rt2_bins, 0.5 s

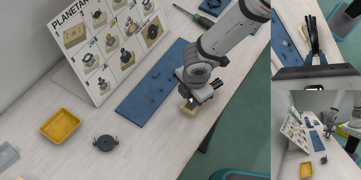R 429 -108 50, -8 -16 -98, -67 74 -7, 22. Base. Camera 529 542 955, 6 -58 -81, -99 -15 3

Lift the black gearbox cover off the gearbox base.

0 135 143 147 134 127 142 255 128 128 128
